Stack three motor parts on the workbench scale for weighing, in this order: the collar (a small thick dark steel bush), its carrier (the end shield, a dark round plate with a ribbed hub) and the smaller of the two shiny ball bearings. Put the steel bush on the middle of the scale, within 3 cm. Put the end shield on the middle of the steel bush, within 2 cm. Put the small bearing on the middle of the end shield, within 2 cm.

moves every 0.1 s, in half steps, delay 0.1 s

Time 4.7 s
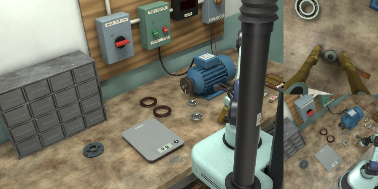C531 R568689506477593527577500564050e573590465

hold
R500500500500500500469
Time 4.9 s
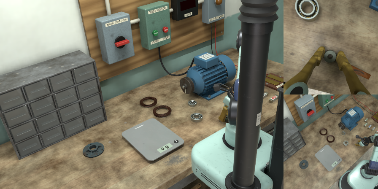C531 R568689505477593527577500564030e573590465

hold
R499496502
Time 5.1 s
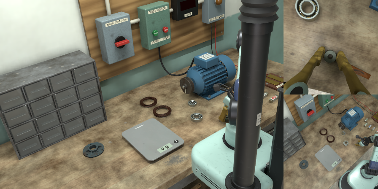C531 R568689505477593527577500564030e573590465

R497476501
R494456500
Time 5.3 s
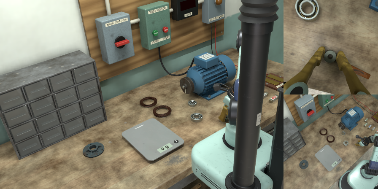C531 R567688506477593527577500564030e573590465

R487448495
R483452494
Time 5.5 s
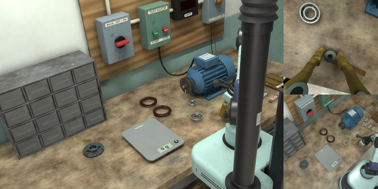C531 R567683506477593528577500564030e572587462

R487470495
hold
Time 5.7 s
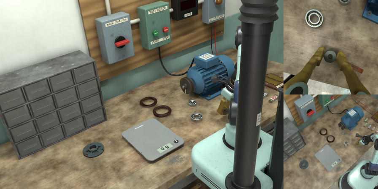C531 R565678505477593528577500564030e570584458

hold
R502500501
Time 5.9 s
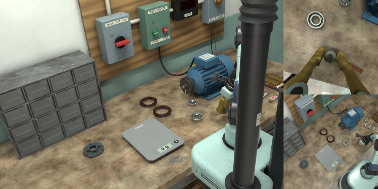C531 R564678505477593527577500564030e569584457

hold
R484498497
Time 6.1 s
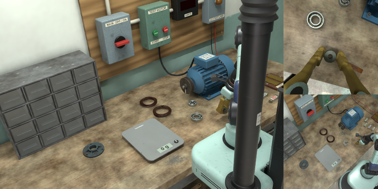C531 R565678505477593527577500564030e569584457

R457494496500498500500
R428490494500492500500
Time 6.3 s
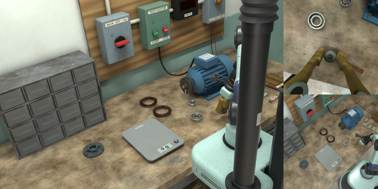C531 R561677504477593527577500564030e568583456

R405490488500484500500
R394488482499478502500
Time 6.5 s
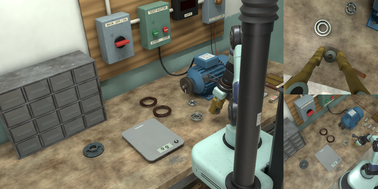C531 R554676504477594527575499567030e566582456

R392490475499474504500
R392490471501474504500
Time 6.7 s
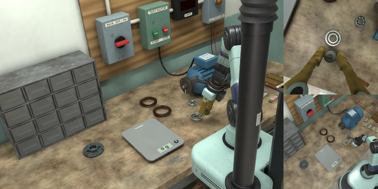C531 R540675501475594524567499574030e559581454

R393492467501474503500
R394494463499474502500
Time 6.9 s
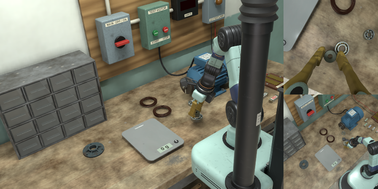C531 R529675498473594522560499580030e555581453

R395496461499474504500
R394498457499474504500
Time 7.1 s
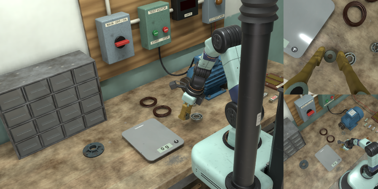C531 R521675495471594520555499584030e553581452

R395498455499474504500
R397502455499474504500
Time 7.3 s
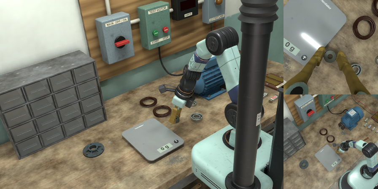C531 R511675490470594518547499588030e549582452

R399508456497476501500
R411522463497482501500
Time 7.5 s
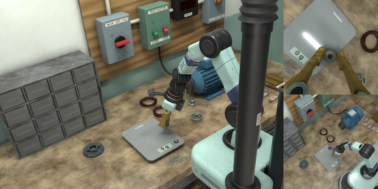C531 R500676486468594515539499592030e545583451

R433536472499490504500
R461540484
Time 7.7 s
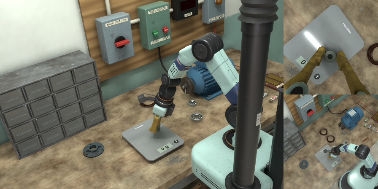C531 R490680482467594512534500594030e537588452

R483530494499498502500
R498518499
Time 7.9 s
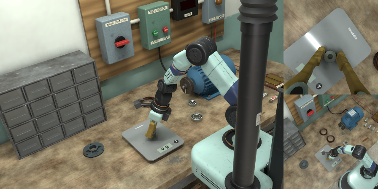C531 R488683481466593512534500594030e535589453

hold
hold
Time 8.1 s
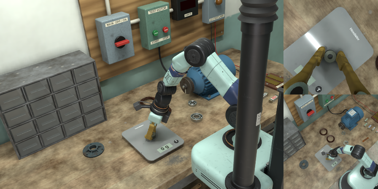C531 R488684481466593512533500594030e534590454

hold
R500500500500500500534
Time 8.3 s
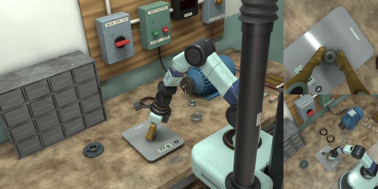C531 R488684481466593512533500594030e534590454

hold
hold
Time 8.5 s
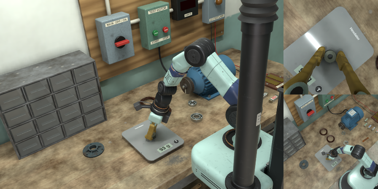C531 R488684481466593512533500594030e534590454

hold
hold
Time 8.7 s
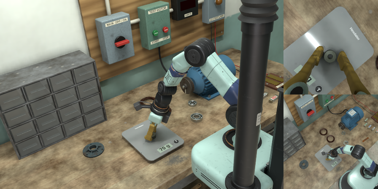C531 R488684481466593512533500594049e534590454

hold
R498496499
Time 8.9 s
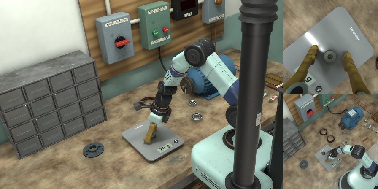C531 R488684481466593512533500594064e534590454

R492474499
R480450497501500503500
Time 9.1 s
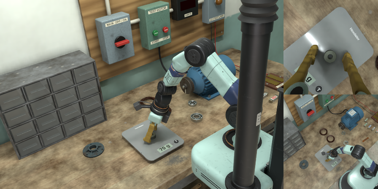C531 R488684481466593512533500594064e534590454

R448446492502496507500
R414456487502490511500
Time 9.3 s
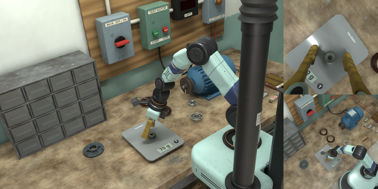C531 R485678480465593512533500594064e535588452

R391472483503488516500
R383484482503486520500
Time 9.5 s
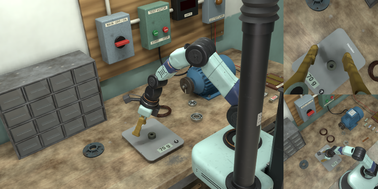C531 R475674479461591512529500596064e533589450

R381492482505486523500
R381496482505486523500
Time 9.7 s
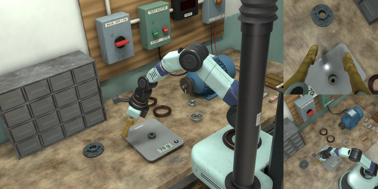C531 R460672477453587511524501597064e526594450

R381502482505486523500
R386508481505486523500
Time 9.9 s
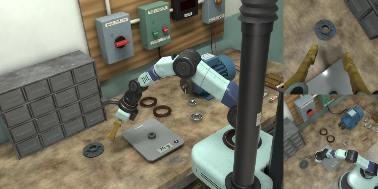C531 R451672475448585510520500598064e524597450

R404518483502490518500
R428522488502494511500
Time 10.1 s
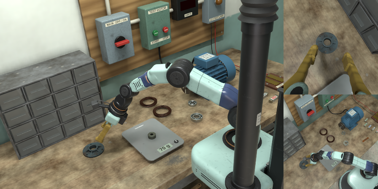C531 R440674474442581509516500599064e518604450

R460516494
hold
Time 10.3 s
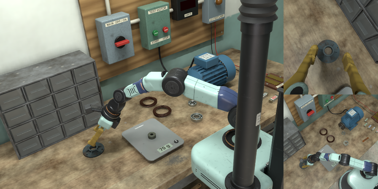C531 R433676473440580509514500599064e514611450

hold
hold
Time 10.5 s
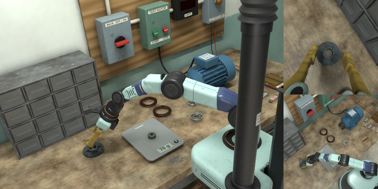C531 R433676472439579509514500599064e514614450

R500500500
R498506499
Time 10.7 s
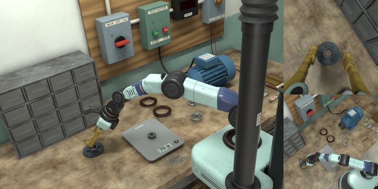C531 R433676473439579509514500599064e514613450

R491530501
R484554503
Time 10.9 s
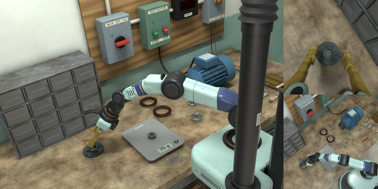C531 R432679473439579509514500599064e513616450

R482556502
R487542502
